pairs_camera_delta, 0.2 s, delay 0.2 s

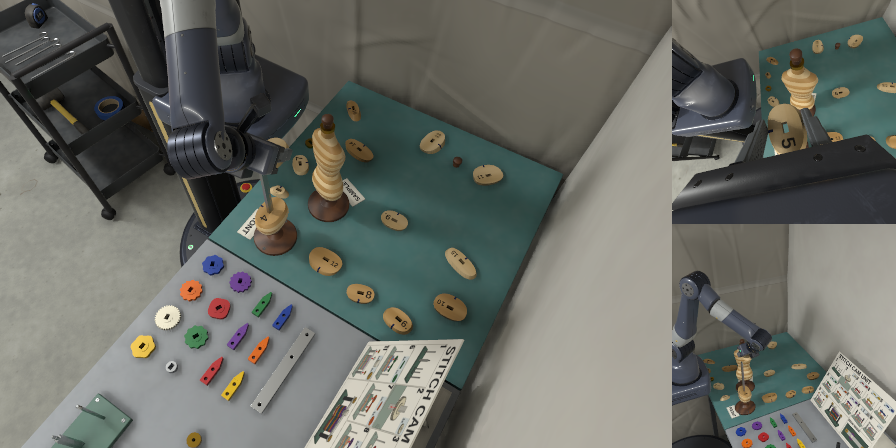R -117 -137 863, 31 -16 94, 89 39 -23, 50. Base. Camera 986, 1 -53 -85

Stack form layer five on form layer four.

position x=-25 y=+5 z=+10 rotation rx=+0.2 ry=+2.4 rz=+3.8 grip=-3 | base forward=+0 left=+0 turn_left=+0.0
